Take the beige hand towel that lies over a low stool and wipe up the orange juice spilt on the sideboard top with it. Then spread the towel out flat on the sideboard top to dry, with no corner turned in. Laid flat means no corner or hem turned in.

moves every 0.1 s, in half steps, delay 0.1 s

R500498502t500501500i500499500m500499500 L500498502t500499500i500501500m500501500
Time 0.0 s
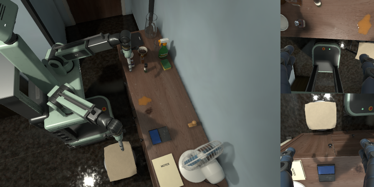C563 R467784315500600500473500596126t500425646i512574647m488574647e447730327 L478764447500600500527500404126t500575645i512426647m488426647e455713448

R500500498500504500500t500512500i500488500m500488500 L499502494500504500500t500488500i500512500m500512500
R501504494500508500500 L501508484500508500500i500512500m500512500
R502510486500518500500t500510499i500490499m500490499 L500518464500516498500t500489500i500511500m500511500
R505516479500528500500t500507499i500490499m500490499 L501528443500526498500t500493500i500511500m500511500
R506522473500536500500t500506500i500489500m500489500 L502536425500536498500t500494500i500511500m500511500
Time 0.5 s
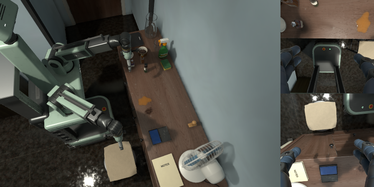C563 R468785313500600500482500598103t500439645i512559647m488559647e448731326 L478767442501600500519500402103t500561646i512441647m488441647e454715444

R507526467500542500500t500506500i500488500m500488500 L504544412498542498500t500495500i500511500m500511500
R506528464500546500500t500506500i500488500m500488500 L505546404499544496500t500494500i500511500m500511500
R506528464500548500500t500507500i500488500m500488500 L506548400499544496500t500493500i500511500m500511500
R504528464500546500500t500508500i500488500m500488500 L504548397499546496500t500492500i500511500m500511500
R501528466498546500500t500509500i500489500m500489500 L506548396499546496500t500491500i500512500m500512500
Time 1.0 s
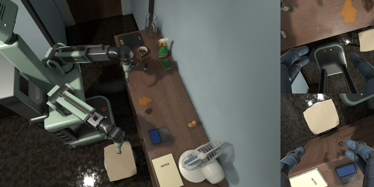C563 R469791306500600501511499599078t500447646i512543647m488543647e449735321 L478776424503600500491500400079t500553646i512456647m488456647e454722432

R501528466498546500500t500509500i500495500m500495500 L507546394499546496500t500491500i500505500m500505500
R499530465498548500500t500509500i500495500m500495500 L507546390499546496500t500491500i500505500m500505500
R502528464500546500500t500509500 L508546388498546498500t500492500i500503500m500503500
R502528462500546500500t500501500i500498500m500498500 L506548386498544498500i500501500m500501500
R502528462500546500500t500511498i500490498m500490498 L506548382499544496500t500489498i500510498m500510498
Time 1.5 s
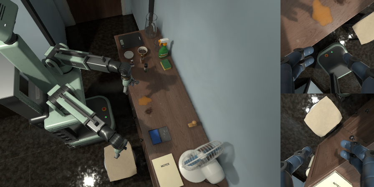C563 R469797298500600500543500590056t500461646i512534647m488534647e450740315 L480786401505600498459500409057t500540646i512465647m488465647e454730413

R502528462500546500500t500505500i500499500m500499500 L503548379499544496500t500495500i500501500m500501500
R500528462500548500500t500511498i500493499m500493499 L501546377499544496500t500488498i500509499m500509499
R500528462500548500500t500500501i500504501m500504501 L499546376499544496500t500501500i500497500m500497500
R500528462498546500500 L497544376499544496500i500497500m500497500
R500528462498546500500 L495544376498542498500
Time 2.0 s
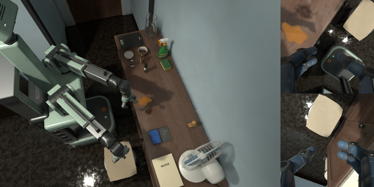C563 R469804289500600500573500568046t500467645i512531646m488531646e451746305 L480797372506600496430502429046t500532645i512469646m488469646e455740388

R500528460498546500500 L493542375498542498500
R500528460500546500500t500499500 L489542375498540498500
R498528459500546500500 L487542375499540496500
R498526461500544500500 L483542374499540496500
R499522469500536500500 L481538378499538496500
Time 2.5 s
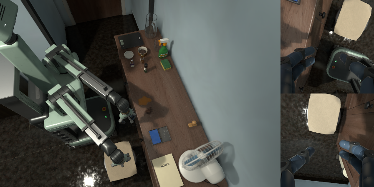C563 R469811280500600500592500540050t500466646i512532647m488532647e451751298 L477807345507600494412504453050t500534645i512467646m488467646e454747365

R499516478500528500500 L480536385498536498500
R498508486498518500500 L481530404498528498500
R499502494 L485522429498522498500
L489512456
L495504479500508500500
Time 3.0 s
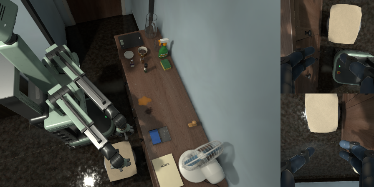C563 R469813277500600500596500527050t500466646i512532647m488532647e451753295 L474813326508599493404505471050t500534645i512467646m488467646e452753349

hold
hold
L500498502
hold
hold
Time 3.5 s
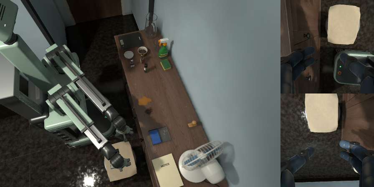C563 R469813277500600500596500527050t500466646i512532647m488532647e451753295 L473813325507599493404505473050t500534645i512467646m488467646e452753348

hold
R501496504 L501498504
L501496504
hold
R500496502
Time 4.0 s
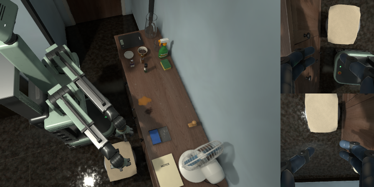C563 R469813277500600500596500527050t500466646i512532647m488532647e451752295 L473813325507599493404505473050t500534645i512467646m488467646e452753348

hold
hold
hold
R500500502 L500500502
R500506502e500508498 L500506502e500508500
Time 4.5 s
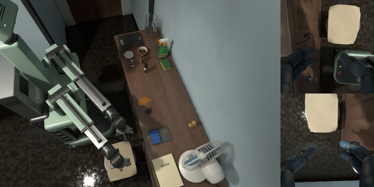C563 R469813277500600500596500527050t500466646i512532647m488532647e451752295 L473813325507599493404505473050t500534645i512467646m488467646e452753348

R500516502e500518498 L500516502e500518500
R500526502e500528498 L500526502e500528500
R500534502e500538498 L500536502e500538500
R500544502e500546498 L500544502e498548502
R500552502e500556498 L500554502e500556500
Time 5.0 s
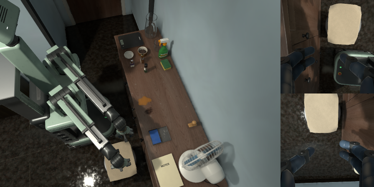C563 R469819277500600500596500527050t500466646i512532647m488532647e451759295 L473819325507599493404505473050t500534645i512467646m488467646e452759348

R502562502e500562498 L500560502e500562500
R502558502e500560498 L500558502e500560500
R502556502e500558498 L500556502e500558500
R500554502e500558498 L500556502e500558500
R500554502e500556498 L500556502e500558500
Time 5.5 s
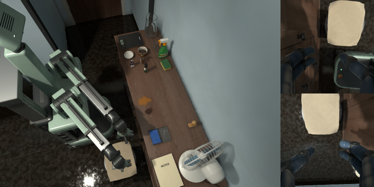C563 R469831277500600500596500527050t500466646i512532647m488532647e451769295 L473831325507599493404505473050t500534645i512467646m488467646e452769348

R500550502e500554498 L500552500e500554500
R500550502e500554498 L500550500e500552500
R500552502e500556498 L500552500e500554500
R500554502e500558498 L500554502e500556500
R500556502e500558498 L500556502e500558500
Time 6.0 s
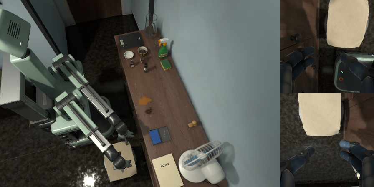C563 R469843277500600500596500527050t500466646i512533647m488532647e451783295 L473844325507599493404505473050t500534645i512467646m488467646e452783348

R500554502e500556498 L500554502e500556500
R500550502e500554498 L502550502e500552500
R500552500e500554498 L502552502e500554500
R500546500e500550498 L500548502e500550500
R500548500e500552498 L500550502e500552500
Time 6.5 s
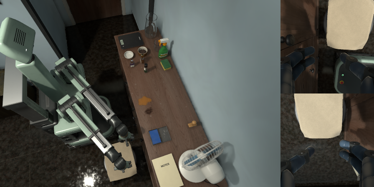C563 R469855277500600500596500527050t500466646i512533647m488532647e451794295 L473855325507599493404505473050t500534645i512467646m488467646e452795348

R500550502e500554498 L500552502e500554500
R500554502e500556498 L500554502e500556500
R500548502e500552498 L500548500e500550500
R500550502e500554498 L500550500e500552500
R500554502e500556498 L500554500e500556500
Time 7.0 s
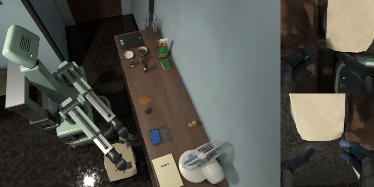C563 R469866277500600500596500527050t500466646i512533647m488532647e451805295 L473866325507599493404505473050t500534645i512467646m488467646e452806348

R502552502e500554498 L500550502e500552500
R502548502e500550498 L500548502e500550500
R502544502e500548498 L500544502e500548500
R500548502e500550498 L500548502e500552502
R500550500e500552498 L500550502e500552500
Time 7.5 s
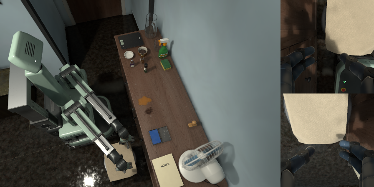C563 R469877277500600500596500527050t500466646i512532647m488532647e451816295 L473877325507599493404505473050t500534645i512467646m488467646e452816348

R500546500e500548498 L500546502e500548500
R500542500e500544498 L500542500e500546500
R500540502e500544498 L500540500e500544500
R500536502e500542498 L500538500e500542500
R500530502e500534498 L500530502e500534500
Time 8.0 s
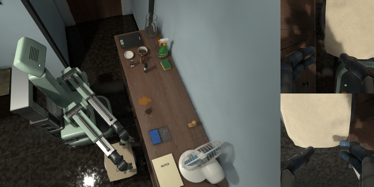C563 R469886277500600500596500527050t500466646i512532647m488532647e451824295 L473886325507599493404505473050t500534645i512467646m488467646e452824348

R500520502e500524498 L500520502e500524500
hold
hold
hold
hold
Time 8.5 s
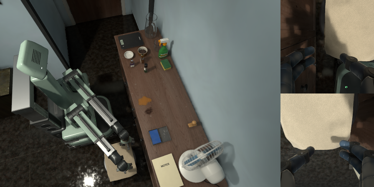C563 R469889277500600500596500527050t500466646i512533647m488532647e451829295 L473889325507599493404505473050t500534645i512467646m488467646e452829348

R510510504 L502512502
R521524507 L502526502
R541548512 L502550502
R556568519 L502568500
R568584521 L504584503500498500500
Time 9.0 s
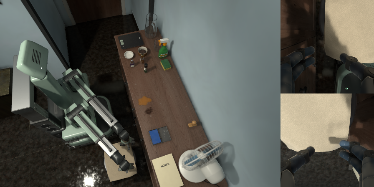C563 R474896278500600500596500527050t500466646i512533647m488533647e456834296 L473896325507599493404505473050t500534645i512467646m488467646e452835348

R569590523 L504590503
R560584520 L504584503
R546572515 L502574502498500500500
R527556510 L502556502
R513542506 L500544502
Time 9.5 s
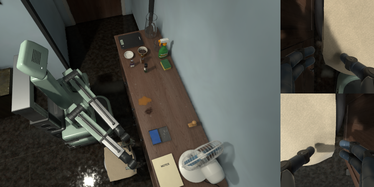C563 R486913282500600500596500527050t500466646i512533647m488533647e467848298 L474913325507599492404505472050t500534645i512467646m488467646e453849348

R504530503 L500528500
R502518502 L500520500
R500510502
hold
Lt500501501
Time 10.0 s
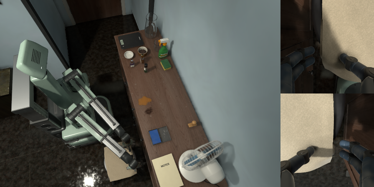C563 R486916282500600499596501527050t500465645i512533647m488533647e468851298 L474916325506599492404504472049t500534644i512467646m488467646e453852348

R500508502502500498500
Lt500501502
Rt500501500
hold
R500502502t500505500i500495500m500495500 L500508502t500496501i500505500m500505500
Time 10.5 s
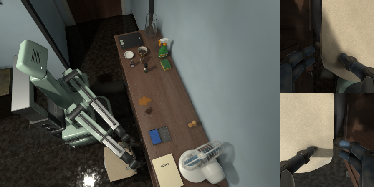C563 R486916282499600500596501528050t500466645i512533647m488533647e468851298 L474916325506599491404503473049t500533645i512467646m488467646e453852349

R498494500t500504501 L498502500
R496492499i500495500m500495500 L496498499t500495500
R494492499t500505500i500495500m500495500 L496498499t500495500i500505500m500505500
R492494499t500505500i500495500m500495500 L494500499t500495500i500505500m500505500
R492496499t500506500i500495500m500495500 L492500499t500495500
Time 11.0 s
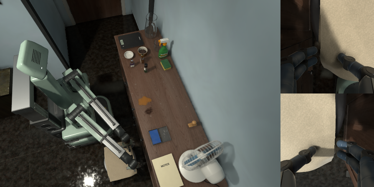C563 R485915282500600500596500527038t500471646i512525647m488525647e466850298 L473916325506599492404504472037t500529646i512474646m488474646e452852348

R492498499t500505500i500495500m500495500 L492500499t500495500i500505500m500505500
R492498499t500506500i500495500m500495500 L492500499t500495500i500504500m500504500
R492498499t500506500i500495500m500495500 L492500499t500495500i500505500m500505500
R490498498t500506500i500495500m500495500 L490498498t500495500i500505500m500504500
R492496499t500506500i500495500m500495500 L490498498t500495500m500504500
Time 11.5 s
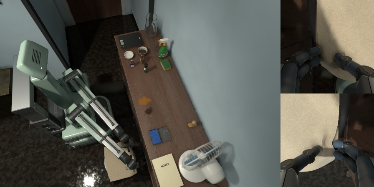C563 R484915281500600500596500527023t500478646i512519647m488518647e465850297 L471916324507599492404504472024t500522645i512480646m488480646e450851348

R492494499t500506500i500495500m500495500 L492496499t500495500i500505500m500505500
R492492499t500506500i500494500m500495500 L492494499t500495500i500505500
R490492498t500506500i500494500m500494500 L492492499t500495500i500505500m500505500
R490492498t500506500i500494500m500494500 L490492498t500495500i500505500m500505500
R492494499t500506500i500494500m500494500 L490492498t500495500i500505500m500505500
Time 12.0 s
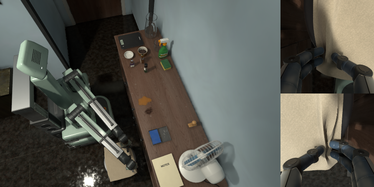C563 R482914281500600500596500527008t500487646i512511647m488511647e463849297 L470915324507599492404505472011t500515646i512487647m488486647e449851347

R492494497t500506500i500494500m500494500 L490494498t500495500i500505500m500505500
R492496497t500507499i500494499m500494499 L492496499t500495500i500505500m500505500
R492496499t500507499i500493499m500494499 L494498499t500494500i500506500m500506500
Rt500506499i500493499m500493499 L496498501t500494499i500506499m500506499
Rt500504499i500495499m500495499 Lt500493499i500507499m500507499
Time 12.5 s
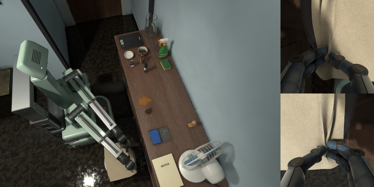C563 R480914280500600500596500527000t500490647i512507648m488507648e461849297 L468914324507599492404505472002t500510647i512492648m488490648e447850347

Rt500519490i500485493m500486493 Lt500498499i500507499m500508499
R500498500t500534478i500473484m500474485 Li500507499m500509499
Rt500542467i500466477m500467478 L500498500t500495498i500504498m500504498
Rt500541468 Lt500479490i500514493m500514492
Rt500540469i500467479 Lt500465479i500525485m500525485
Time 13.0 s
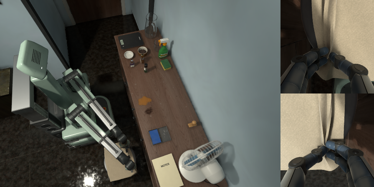C563 R480914280500600500596500527000t500493646i512505647m488504647e461849297 L468914323507599492404505472000t500510647i512494648m488494648e447850347

Lt500458468i500533478m500533478
Lt500459469m500532479
R500494500 L500494502
R500486500e502488500 L500486502e500488500
R500472500e502476500 L500474502e500476500
